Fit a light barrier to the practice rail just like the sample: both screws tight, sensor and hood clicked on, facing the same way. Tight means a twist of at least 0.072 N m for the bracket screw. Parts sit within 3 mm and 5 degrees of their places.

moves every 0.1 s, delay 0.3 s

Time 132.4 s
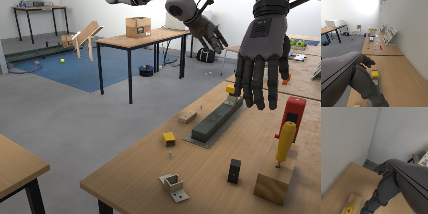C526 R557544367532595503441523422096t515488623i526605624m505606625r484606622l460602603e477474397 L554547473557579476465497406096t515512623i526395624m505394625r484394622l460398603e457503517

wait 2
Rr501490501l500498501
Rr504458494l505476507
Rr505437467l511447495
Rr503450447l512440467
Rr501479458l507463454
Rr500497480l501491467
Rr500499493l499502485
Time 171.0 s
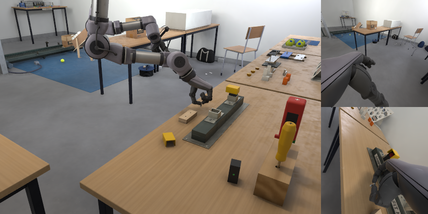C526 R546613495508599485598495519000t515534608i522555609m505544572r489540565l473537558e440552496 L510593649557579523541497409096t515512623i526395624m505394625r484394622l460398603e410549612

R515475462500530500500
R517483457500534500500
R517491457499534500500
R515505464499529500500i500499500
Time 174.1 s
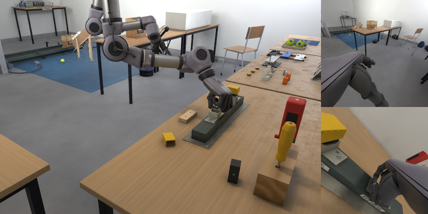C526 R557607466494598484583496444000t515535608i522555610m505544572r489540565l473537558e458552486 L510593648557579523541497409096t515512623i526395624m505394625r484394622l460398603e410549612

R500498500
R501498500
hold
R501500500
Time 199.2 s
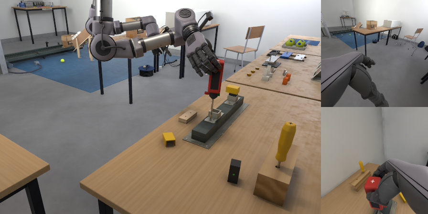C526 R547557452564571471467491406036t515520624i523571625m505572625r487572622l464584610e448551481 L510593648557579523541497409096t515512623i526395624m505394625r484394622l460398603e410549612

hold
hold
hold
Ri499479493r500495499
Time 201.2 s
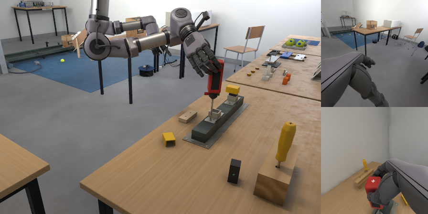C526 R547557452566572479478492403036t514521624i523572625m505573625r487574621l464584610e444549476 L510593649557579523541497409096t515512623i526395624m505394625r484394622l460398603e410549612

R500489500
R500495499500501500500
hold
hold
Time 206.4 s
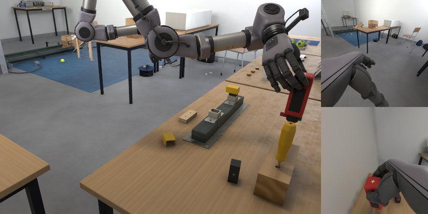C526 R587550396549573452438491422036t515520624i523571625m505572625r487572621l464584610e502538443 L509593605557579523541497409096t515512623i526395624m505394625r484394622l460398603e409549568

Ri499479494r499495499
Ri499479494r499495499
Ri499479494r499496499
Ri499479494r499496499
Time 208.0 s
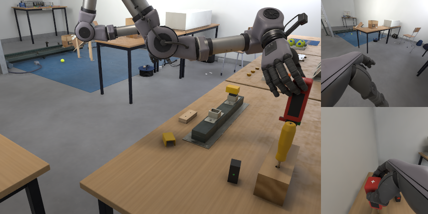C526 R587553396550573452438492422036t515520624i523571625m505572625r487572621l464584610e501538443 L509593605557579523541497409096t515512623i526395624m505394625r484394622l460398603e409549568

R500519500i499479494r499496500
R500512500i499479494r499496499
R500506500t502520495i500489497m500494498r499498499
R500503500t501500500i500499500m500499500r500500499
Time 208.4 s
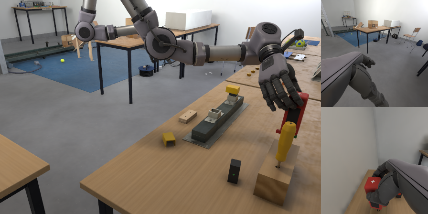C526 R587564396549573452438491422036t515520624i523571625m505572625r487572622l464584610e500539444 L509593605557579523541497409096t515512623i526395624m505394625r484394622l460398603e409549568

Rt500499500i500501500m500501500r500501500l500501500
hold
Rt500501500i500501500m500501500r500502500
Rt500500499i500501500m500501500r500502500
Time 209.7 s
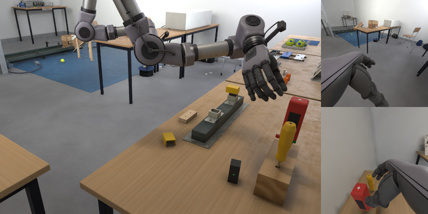C526 R577558403550573453438492422057t515511624i524582625m505582625r486582621l462594607e491544446 L508594605557579523541497409096t515512623i526395624m505394625r484394622l460398603e409549568

Ri500501500m500501500
Rt500495501i501507501m500504501r501494499l501498501
Rt500487501i501512501m500512501r502475489l504481503
Rt500481499i502519499m500519500r503463469l509455491
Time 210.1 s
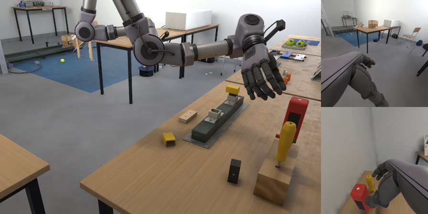C526 R577558403549573452438492422057t515511624i524582625m505582625r486582621l462592608e491544446 L509593605557579523541497409096t515512623i526395624m505394625r484394622l460398603e409549568

Rt501483498i502516498m500519499r502467455l510449465
Rr501484459l505470453
Rr500496477l501493464
Rr500500492l500500486
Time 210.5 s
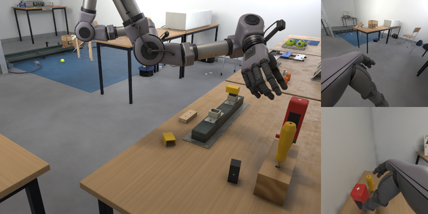C526 R577558403549573452438491422089t515495625i525600626m505598626r489549599l470555606e491544446 L509593605557579523541497409096t515512623i526395624m505394625r484394622l460398603e409549568

Rr500500498l500500495
R492508497501498500500t500503501i500497501m500496500r500500499l500500497
R476522491502494500500t500506501i499494501m500493500l500501498
R464532485502492500500t500509501i499491501m500490500
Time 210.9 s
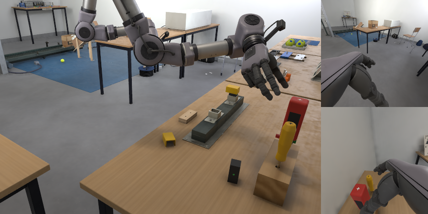C526 R577558403549573452438492422096t515488623i526606624m505606625r489540567l473537562e491544446 L509593605557579523541497409096t515512623i526395624m505394625r484394622l460398603e409549568

R462535484503491500500t499510500i499490500m500490500
R465535485503492500500t499510500i499490500m500489500
R465536485503492500500t500511500i499490500m500489500
R466537486503492500500t500511500i499490500m500489500
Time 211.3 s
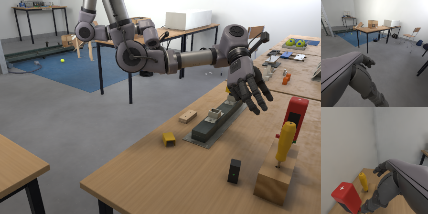C526 R566568399553574459445494417086t516496624i525597626m505597625r489540566l473537560e478548440 L508594605557579523541497409096t515512623i526395624m505394625r484394622l460398603e409549569

R468538487503493501500t500502500i500501500m500499500
R472541488502494501500t500511500i500497500m500496500r500500499l500500499
R477544491502495500500t500501500i500499500m500498500
R484535494502496500500t500503500i500497500m500495500
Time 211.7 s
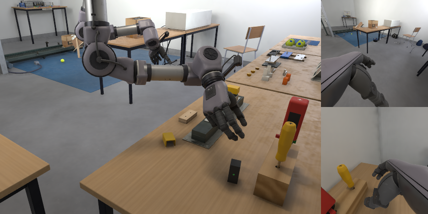C526 R551585393558576469456498410060t515509624i524584626m505584625r489540566l473537560e456549430 L509593605557579523541496409096t515512623i526395624m505394625r484394622l460398603e409549569

R493516497t500501500i500496500
Rr500500501l500500501
Ri500499500m500499500
Rt501516498i500493499m500492498r500500498l500500499
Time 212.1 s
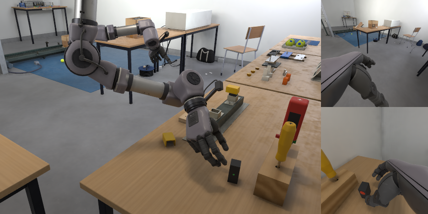C526 R542601390559577475462500408055t515512624i524584626m505581625r489540566l473537559e445547426 L508593605557579523541497409096t515512623i526395624m505394625r484394622l460398603e409549568

R504502499500499500500t500502500i500498500m500499500r500501500l500501500
R511507496499498500500t500497500m500502501r500500501l500501500
R515510494i500502500m500504501r500500501l500500501
R514509494i500501500
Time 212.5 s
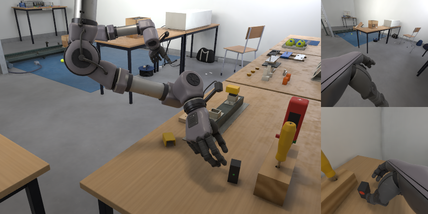C526 R543601389559577476462500408040t516522624i523578625m505576624r489540565l473537559e445547426 L509593605557579523541497409096t515512623i526395624m505394625r484394622l460398603e409549568

R512508495t500504500i500496500m500496500
R509506496i500495500m500495500
R505504498t500505500i499495500m500495500
Rt500504500i499494500m500495500
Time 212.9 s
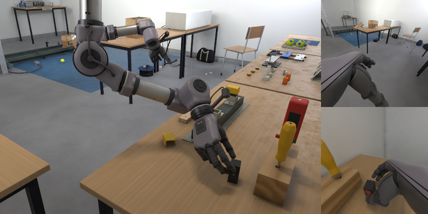C526 R549605387560576476463499407049t515515624i523579626m505579625r489540566l473538560e451548427 L509593605557579523541497409096t515512623i526395624m505394625r484394622l460398603e409549568

Rt500504500i499494500m500495500
Rt500504500i499494500m500495500
R500500500t500504500i499494500m500495500
Rt500504500i499494500m500495500
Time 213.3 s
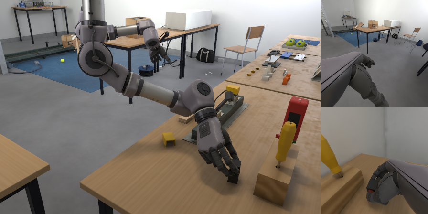C526 R551606386560576476463499407036t515521624i523571626m505572625r489540566l473538560e454548427 L509593605557579523541497409096t515512623i526395624m505394625r484394622l460398603e409549568

Rt500499500i500499500m500495500
Rt500502499i500497499m500499499
Rt501517496i499491497m500494497r500500499l500500498
Rt503532490i499484495m500488495r500500497
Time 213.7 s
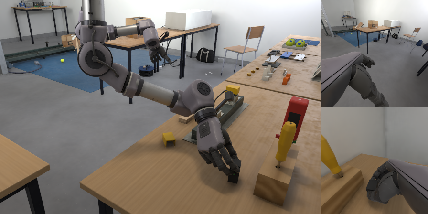C526 R551606386560576476463499407028t515524625i522566626m505567626r489540566l473538560e454548427 L509593605557579523541497409096t515512623i526395624m505394625r484394622l460398603e409549568

R500497501500499500500t504540483i498480492m500483492l500500497
R500482504500497500500t504538484i498479492r500500497
R500467510500494500500t505538484i498478492m500481492r500500497l500500498
R500466523501487500500l500500498
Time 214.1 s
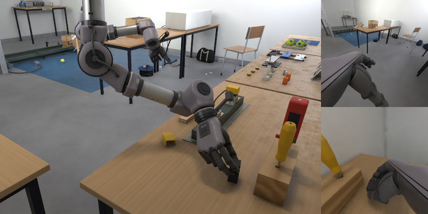C526 R551606386560577476463499407024t515526624i522565625m505566625r489540564l473538558e454548427 L509593605557579523541497409096t515512623i526395624m505394625r484394622l460398603e409549568

R501473536501480500500r500500497l500500498
R500480543500477500500
R501483545500475500500t506538483r500501497l500501498
R501485545500474500500
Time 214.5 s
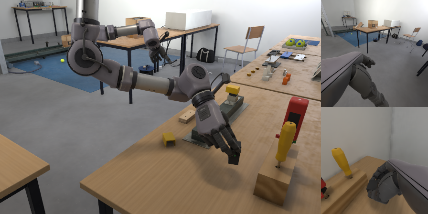C526 R551594394562577486478500403024t514526624i522564625m505565625r489540561l473538555e447547424 L509593605557579523541497409096t515512623i526395624m505394625r484394622l460398603e409549568

R501487545501474500500
R502489546501474500500r500501498l500501498
R502491547501473500500
R502492547501473500500
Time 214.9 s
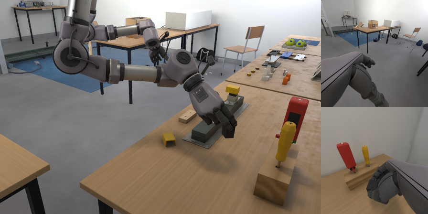C526 R551587415563577509515500401024t514526624i522565626m505565625r488541557l473539553e437547428 L509593605557579523541497409096t515512623i526395624m505394625r484394622l460398603e409549568

R502493547501473500500
R503495549501473500500
R503499548501473500500
R503508540500477500500
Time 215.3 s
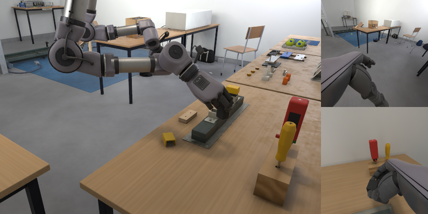C526 R551583436554578533552501414024t514527624i522565626m505565625r488542556l472539551e431547434 L509593605557579523541497409096t515512623i526395624m505394625r484394622l460398603e409549568

R503514532500481500500
R501514518501489501500
R500509506
R500506500
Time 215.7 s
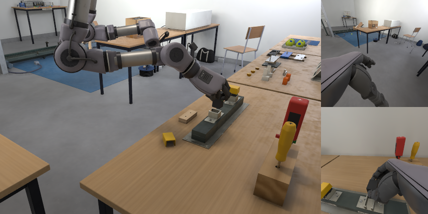C526 R552584455539578550579500438024t514527624i522565626m505565625r488542556l472539551e432549443 L509593605557579523541497409096t515512623i526395624m505394625r484394622l460398603e409549568

R501503500
hold
Rt507538484r500501500l500501499
hold
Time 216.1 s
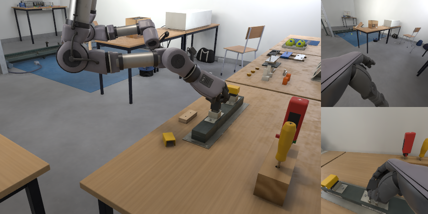C526 R552588459535578553583502444024t514527624i522565626m505565625r488542556l472539551e433550445 L509593605557579523541497409096t515512623i526395624m505394625r484394622l460398603e409549568

hold
R499502500500501499500
R498504500
R498506501
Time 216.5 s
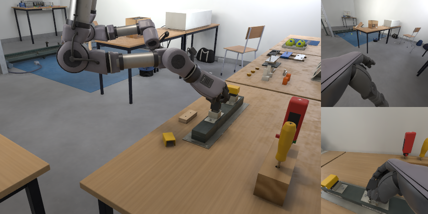C526 R552588459535577553583502444024t516526624i522565626m505565625r488543556l472540551e433550445 L509593605557579523541497409096t515512623i526395624m505394625r484394622l460398603e409549568

R500506500
R501505500
R500505500
R499505500t503538483m500483492
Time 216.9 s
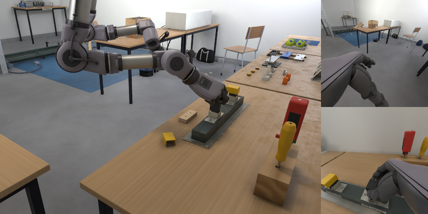C526 R552590459536577553582501443024t516526624i522565626m505565625r488543556l472540550e432550446 L509593605557579523541497409096t515512623i526395624m505394625r484394622l460398603e409549568

hold
hold
R499497500
R499488501
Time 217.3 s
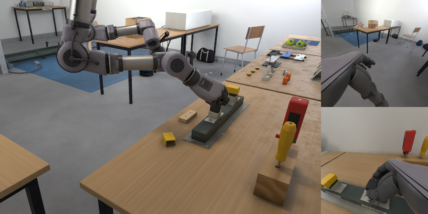C526 R552590459536577553582500443023t518526624i522565626m505564625r488543556l472540550e432550446 L509593605557579523541497409096t515512623i526395624m505394625r484394622l460398603e409549568

R500490500
R500496500
hold
hold
